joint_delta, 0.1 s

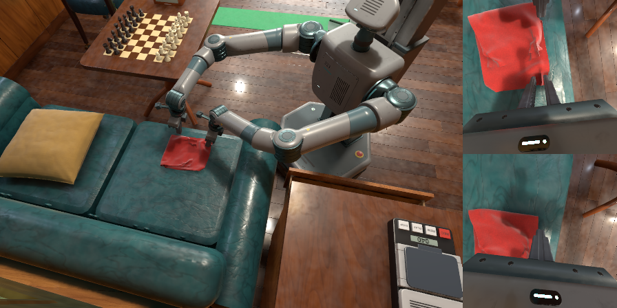R joints 82 38 -87 71 -105 84 80, 756 -354 498, 12 -12 -99, -71 -70 0, 0. L joints 88 -8 -104 69 82 -61 36, 657 -219 482, 22 -22 -95, -71 -71 0, 21. Torso joints 318. Camera 885 471 1604, -22 -44 -87, -85 52 -5

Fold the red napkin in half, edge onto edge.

R500500500501498500501500 L499500499500499501500500
